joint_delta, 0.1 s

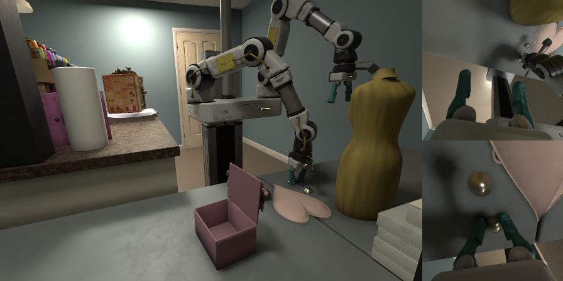R joints -29 69 9 86 -9 32 41, 378 80 757, -14 0 -99, 0 -100 0, 23. L joints 0 7 -13 124 2 50 -14, 380 252 1045, 0 0 -100, 0 -100 0, 72. Torso joints 699. Camera 913 -434 1107, -91 31 -26, 34 94 -4

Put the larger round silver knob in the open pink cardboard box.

R522504539526518537485500
